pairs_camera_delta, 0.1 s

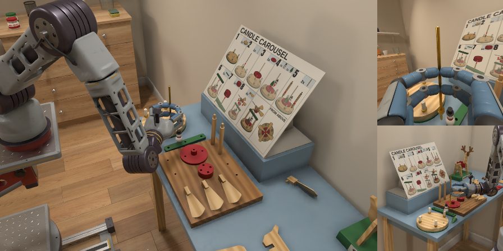R -61 -57 972, 28 -61 74, 96 19 -21, 0, tips 18 -9 130, 18 8 131, -18 8 131, -18 -8 131. Base. Camera 727, 0 -79 -62

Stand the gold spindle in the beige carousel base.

position x=-17 y=-30 z=+48 rotation rx=+0.2 ry=-2.0 rz=-1.9 grip=-1 thumb thumb_x=+0 thumb_y=+3 thumb_z=-2 index index_x=+0 index_y=-6 index_z=-3 middle middle_x=+0 middle_y=-7 middle_z=-3 ring ring_x=+0 ring_y=+7 ring_z=-3
